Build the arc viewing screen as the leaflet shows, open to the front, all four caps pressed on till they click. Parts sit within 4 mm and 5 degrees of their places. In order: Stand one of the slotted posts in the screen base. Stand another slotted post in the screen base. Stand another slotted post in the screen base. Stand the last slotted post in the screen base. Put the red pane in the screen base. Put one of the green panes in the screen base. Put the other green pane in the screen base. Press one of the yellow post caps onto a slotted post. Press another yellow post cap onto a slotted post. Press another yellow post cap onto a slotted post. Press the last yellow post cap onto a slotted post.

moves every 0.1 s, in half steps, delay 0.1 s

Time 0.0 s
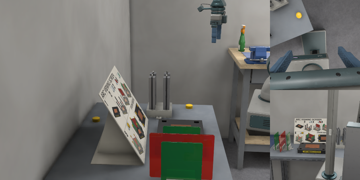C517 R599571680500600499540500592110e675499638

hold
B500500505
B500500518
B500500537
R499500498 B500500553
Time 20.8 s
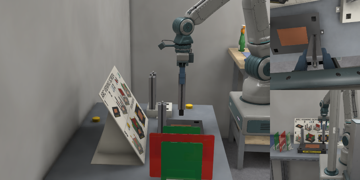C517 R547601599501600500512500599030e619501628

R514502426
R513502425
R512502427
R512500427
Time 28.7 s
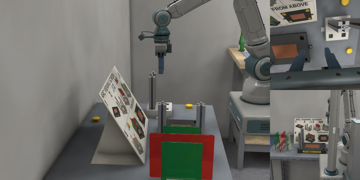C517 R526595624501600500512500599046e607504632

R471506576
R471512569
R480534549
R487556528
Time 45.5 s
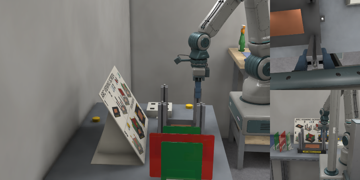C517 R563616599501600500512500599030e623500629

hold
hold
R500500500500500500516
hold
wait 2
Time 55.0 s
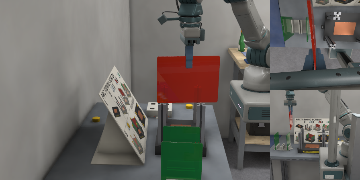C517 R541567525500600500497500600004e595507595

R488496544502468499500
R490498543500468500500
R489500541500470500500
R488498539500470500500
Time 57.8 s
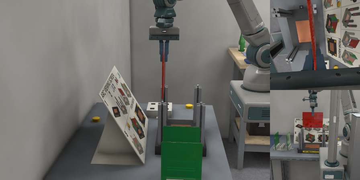C517 R525572576500600501401500512004e596496626

hold
R500502500
R500504500
R499508503
R499510503
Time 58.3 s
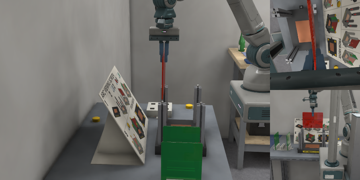C517 R525573576500600501401500512004e596496626

R499510503
R501508502
R501508502
R501510502
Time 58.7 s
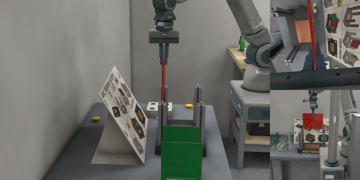C517 R525576576500600501401500512004e595496626

R501510502
R501510502
R500510500
R500508500
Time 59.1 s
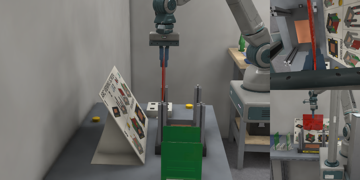C517 R525578576500600501401500512004e595496626

R500508500
R501510502
R501510502
R501510502
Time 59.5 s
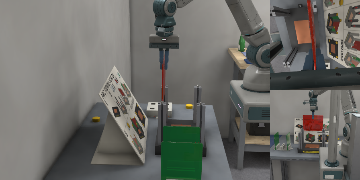C517 R525581576500600501401500512004e594497626

R500510500
R500510500
R500510500
R500510500
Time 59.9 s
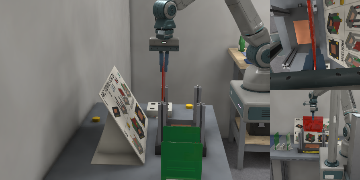C517 R525583576500600501401500512004e594497626

R500508500
R500508500
R500510500
R500510500
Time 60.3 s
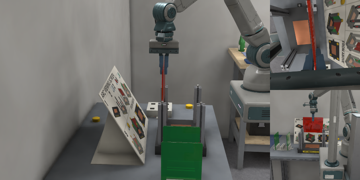C517 R525585576500600501401500512004e593497626

R501508502
R501508502
R500508500
R499510498
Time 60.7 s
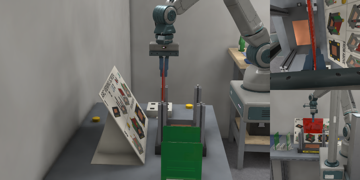C517 R525588576500600501401500512004e592498626

R500510500
R501510502
R499510503
R500512500
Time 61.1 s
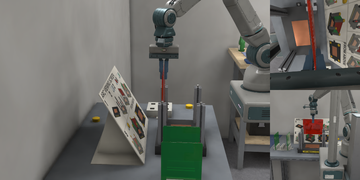C517 R525590576500600501401500512004e591498625

R499512498
R500510500
R500510500
R500510500
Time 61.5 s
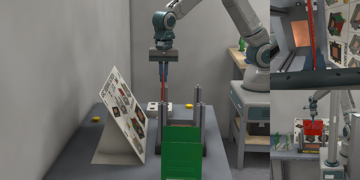C517 R525593576500600501401500512004e590499625

R500508500
R500508500
R500508500
R500508500
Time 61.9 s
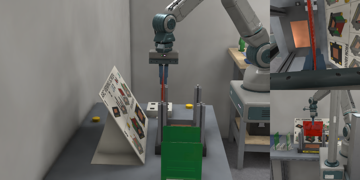C517 R525595576500600501401500512004e589500625

R500508500
R500510500
R500512500
R500512500
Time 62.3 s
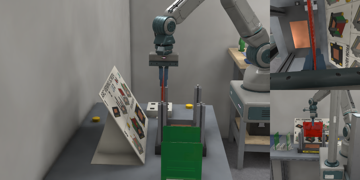C517 R525598576500600501401500512004e588500625

R501510502
R501508502
R501508502
R501510502
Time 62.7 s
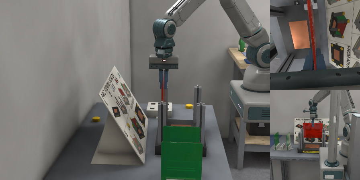C517 R525600576500600501401500512004e588501624

R500510500
R500510500
R501510502
R503510501
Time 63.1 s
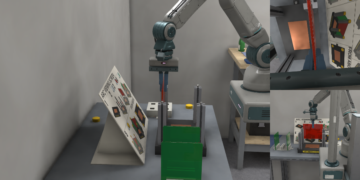C517 R525603576500600501401500512004e587502624

R503508501
R500508500
R500510500
R500512500
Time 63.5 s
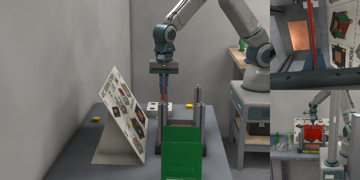C517 R525605576500600501401500512004e586502624

R500512500
R500510500
R501508502
R501508502
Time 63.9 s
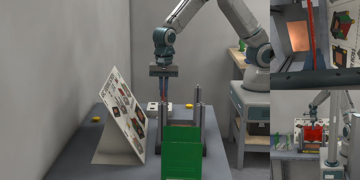C517 R525608576500600501401500512004e585503623

R498510501
R498510501
R500510500
R500510500
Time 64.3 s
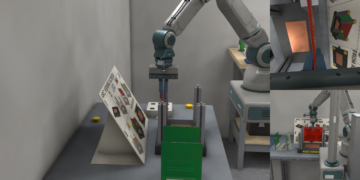C517 R525610576500600501401500512004e584504623

R500512500
R498512501
R498510501
R498508501
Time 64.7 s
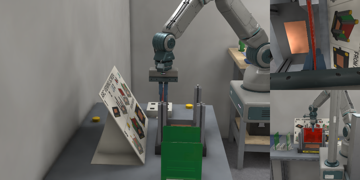C517 R525613576500600501401500512004e582505623

R501508502
R501510502
R500510500
R500510500
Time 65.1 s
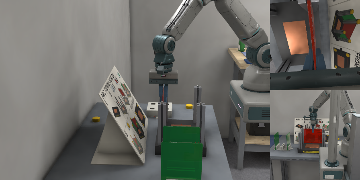C517 R525615576500600501401500512004e582506622

R502510499
R502510499
R500498500
hold
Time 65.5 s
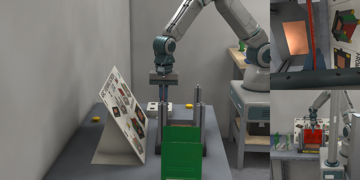C517 R525616576499600501401499512004e581506622

hold
hold
hold
hold
R500500500500500500521
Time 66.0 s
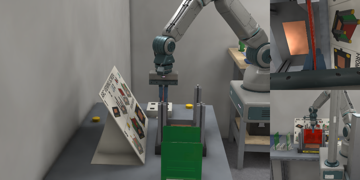C517 R525616576500600501401500512004e581506622

hold
hold
hold
hold
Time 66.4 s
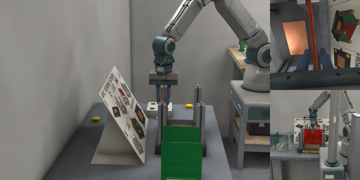C517 R525616576500600501401500512025e581506622

hold
R498484501
R498466501
R499446503
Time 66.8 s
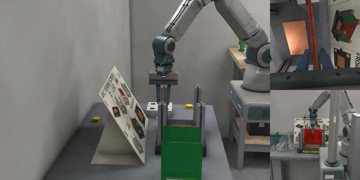C517 R525615576500600501401500512025e582506622

R501432502
R502430496
R503440491500502500500
R504460481500514500500
